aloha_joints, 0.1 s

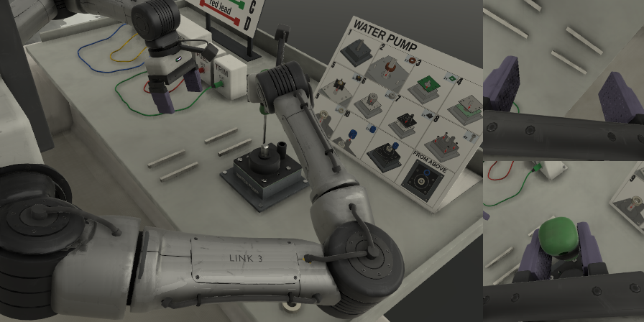R joints 74 33 -68 110 65 -49 17, 559 5 220, 45 74 -50, 86 -51 1, 32. L joints 95 48 -88 126 93 -79 11, 429 143 174, 10 -23 -97, -92 -40 0, 94. Torso joints 579. Base. Camera 31 -610 687, 47 62 -64, 80 -59 1
[1.655, 0.844, -1.530, 2.196, 1.625, -1.371, 0.196, 1.00, 1.285, 0.575, -1.180, 1.919, 1.134, -0.851, 0.303, 0.34, 0.579, 0.000, 0.000, 0.000]

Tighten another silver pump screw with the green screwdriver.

[1.655, 0.844, -1.530, 2.199, 1.626, -1.371, 0.198, 1.00, 1.285, 0.573, -1.188, 1.921, 1.119, -0.875, 0.332, 0.00, 0.579, 0.000, 0.000, 0.000]
